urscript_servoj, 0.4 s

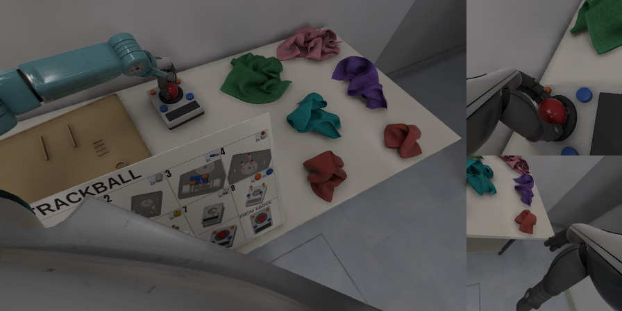R joints -7 53 26 130 54 -84 18, 392 -410 189, 0 0 -100, 100 0 0, 96, tips 15 -12 123, 21 106 124, 4 106 125. L joints 51 59 -59 89 39 -53 52, 560 401 65, 1 0 -100, -97 -24 -1, 45, tips 15 -16 124, 24 -76 125, 6 -76 125. Torso joints 331. Base. Head 20 60. Camera 122 23 570, 47 17 -87, 34 -94 0
servoj([-0.1197, 0.9303, 0.4590, 2.2713, 0.9361, -1.4677, 0.3218]) # right
rq_move(0) # right
set_thumb([0.015, -0.012, 0.123]) # right
set_index([0.021, 0.106, 0.124]) # right
set_middle([0.004, 0.106, 0.125]) # right
servoj([0.8909, 1.0236, -1.0306, 1.5518, 0.6845, -0.9327, 0.8999]) # left
rq_move(135) # left
set_thumb([0.015, -0.016, 0.124]) # left
set_index([0.024, -0.076, 0.125]) # left
set_middle([0.006, -0.076, 0.125]) # left
set_torso([0.331])
set_base([0.000, 0.000, 0.0000])
set_head([0.3491, 1.0492])

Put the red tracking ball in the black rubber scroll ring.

servoj([0.8792, 1.0160, -1.0325, 1.5407, 0.6716, -0.9195, 0.9058]) # left
rq_move(175) # left
set_thumb([0.016, -0.029, 0.122]) # left
set_index([0.023, -0.069, 0.124]) # left
set_middle([0.006, -0.069, 0.124]) # left
set_head([0.3479, 1.0505])
